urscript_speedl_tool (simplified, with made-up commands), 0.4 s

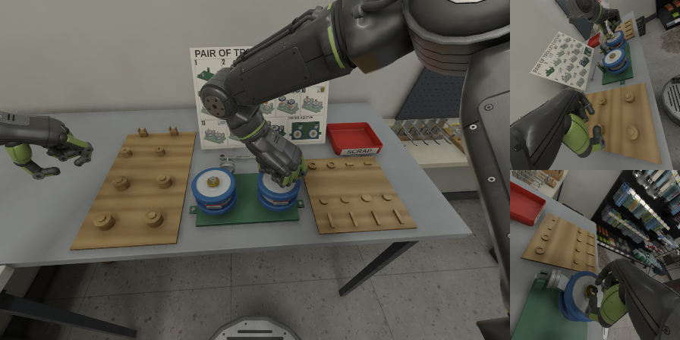R 56 378 313, 0 100 1, 95 0 -32, 10, tips 18 29 106, 17 65 107, 6 43 74, -10 40 65, -22 39 59. L -366 322 288, 0 100 1, -83 1 -56, 13, tips 18 -27 106, 17 -67 107, 6 -44 75, -10 -40 66, -22 -39 59. Base. Head 0 48. Camera 489, 0 75 67, 100 0 0

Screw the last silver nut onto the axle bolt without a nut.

right: speedl(in_tool([0.007, 0.007, 0.002, 0.00, 0.00, -1.37]), a=5)
right: rq_move(228)
right: set_thumb([0.000, 0.000, 0.000])
right: set_index([0.000, 0.000, 0.000])
right: set_middle([0.000, 0.000, 0.000])
right: set_ring([0.000, 0.000, 0.000])
right: set_little([0.000, 0.000, 0.000])
left: speedl(in_tool([0.000, 0.000, 0.000, 0.00, 0.00, 0.00]), a=5)
left: rq_move(220)
left: set_thumb([0.000, 0.000, 0.000])
left: set_index([0.000, 0.000, 0.000])
left: set_middle([0.000, 0.000, 0.000])
left: set_ring([0.000, 0.000, 0.000])
left: set_little([0.000, 0.000, 0.000])
set_base([0.000, 0.000, 0.000])
set_head([0.00, 0.00])
